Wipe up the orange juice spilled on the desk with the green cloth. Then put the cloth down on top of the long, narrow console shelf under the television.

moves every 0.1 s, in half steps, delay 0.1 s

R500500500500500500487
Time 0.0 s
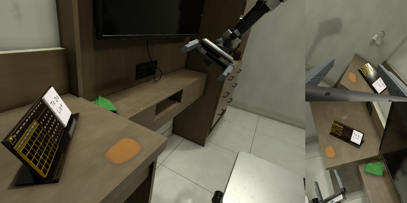C525 R540529384451507413419458542128e621454419

R490504505499504497500
R473512510498512493500
R453524520498522487500
R437534530497532482500
R427540537496538480500
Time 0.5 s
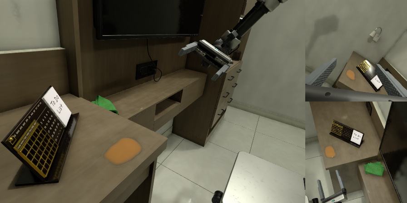C525 R536531386446508416421462548115e621454419

R419542540495540477500
R417542540495540477500
R418542538495542477500
R420542539497542478500
R420542537497542478500
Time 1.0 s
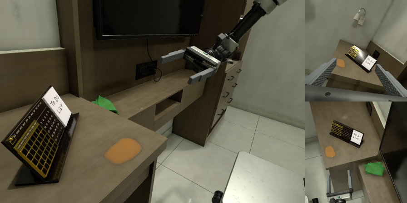C525 R520539393427515433431475568115e618456419

R420544539497542476500
R420544539496542475500
R419544540496542475500
R421544541495542477500
R421544541497542478500
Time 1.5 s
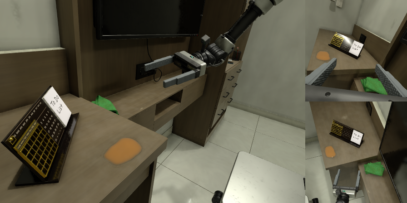C525 R504548401415526454450487586115e613457417

R423544540497542476500
R423544540497542476500
R423544540496542475500
R423544542495542477500
R423544542495542477500
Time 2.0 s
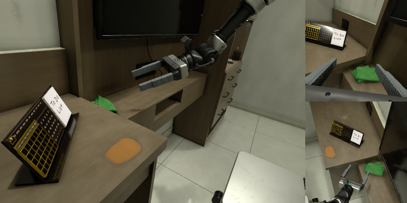C525 R489556409411539477474496596115e606458414

R423544542497542476500
R425544542497542476500
R427544541497542476500
R430544540497542478500
R438538534496538480500
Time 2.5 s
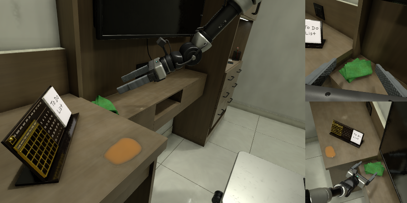C525 R475566418415552500501501600115e593460407

R448532529497532482500
R464520520499522489500
R479512512500514494500
R490504505
hold
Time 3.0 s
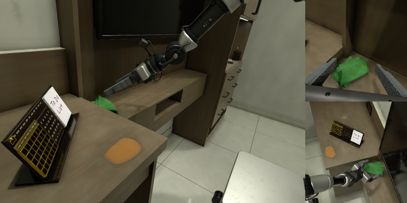C525 R467571423421560513518502598115e581463396

hold
hold
R497502501500500500507
R489520503e484518492
R477542505e470540490
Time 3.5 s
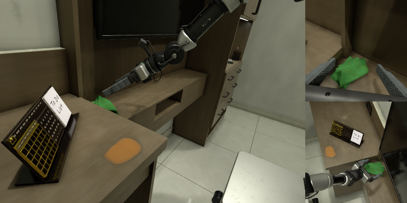C525 R466571423421560514519502598122e580463395

R461564508
R453578509
R454580510
R459574509
R469564504
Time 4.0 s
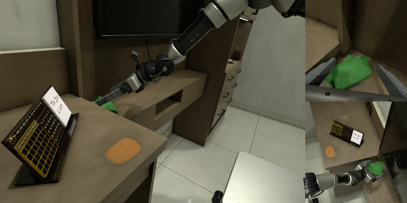C525 R459584425422560514519502598122e574475395

R478556503
R483550501
R487542500
R492530499
hold
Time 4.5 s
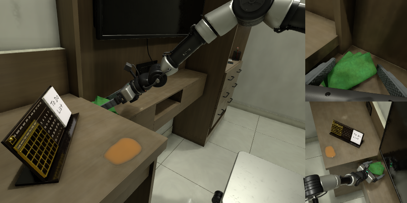C525 R455594425421560514519502598122e570488395

hold
hold
hold
R500504500501498498460
R500504500501498498460
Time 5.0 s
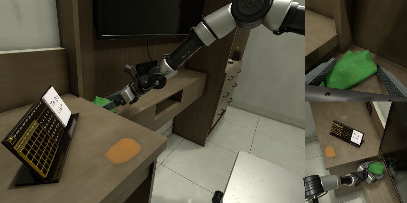C525 R454595425421560514519502598122e570490395

R499502502503500499460
R501502503502500501490
R499502502502500501490
R501502503500500500490
R500502500501500498490
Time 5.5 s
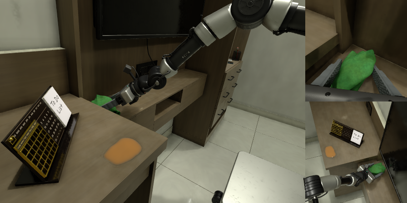C525 R454595425421560514518502598076e570490395

R500502500501500498490
R500502500500500500490
R499502502500500500490
R501502503500500500490
R501502503500500500490
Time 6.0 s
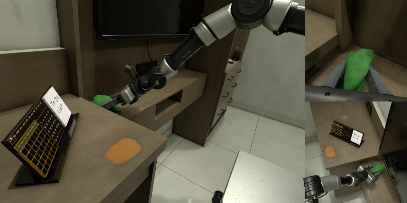C525 R454595425421560513518502598056e570490395

R501502503501500498490
R499502502501500498490
R500502500501500498490
R500502500500500500490
R500502500500500500490
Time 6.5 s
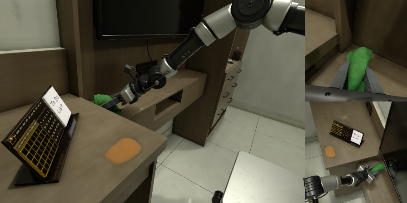C525 R454595425421560513518502598031e570490396

R500502500500500500490
R500502500500500500490
R500502500500500500490
R500498500500500500490
R503480499500500500490
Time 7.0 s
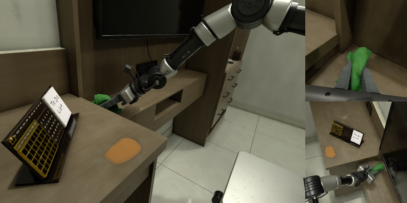C525 R454595425421560514518502598024e570490395

R507456498500500500490
R513422498502498501490
R520394496502496501500
R532374492500490500500
R542368480500486500500e576390538
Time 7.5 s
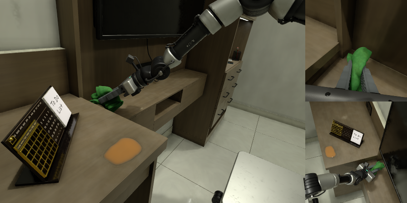C525 R457583425421560514518502598023e572481394

R552382452499478502500
R558406416501472504500
R562444384500466506500
R564474363498464506500
R566494353498462506500
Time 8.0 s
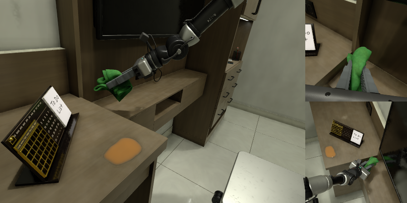C525 R467564412418558503504501600022e584460398

R566500351498460506500e528474505
R570502348498460506500e523478506
R572502347498460506500
R570500346497460508500
R568498354497462508500
